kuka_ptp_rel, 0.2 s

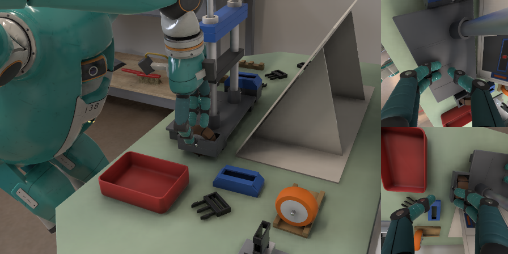R joints -10 136 46 108 126 -71 -45, 462 -247 904, 1 10 -100, 3 99 10, 35, tips 0 -26 144, 12 27 146, -12 26 145. L joints 129 37 -76 113 -96 84 76, 435 -77 870, 27 -14 -95, 83 -46 31, 11, tips 0 15 145, 12 -14 147, -12 -13 147. Torso joints 329. Camera 638 -818 1257, -26 82 -51, 96 27 -5

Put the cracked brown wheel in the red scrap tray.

R: PTP_REL {A1 1.24, A2 -0.03, A3 -0.75, A4 1.80, A5 -0.18, A6 0.86, A7 6.90}
R: GRIP(46.4)
L: GRIP(20.8)
L: SET_index({index_x 0.0, index_y 1.6, index_z -0.1})
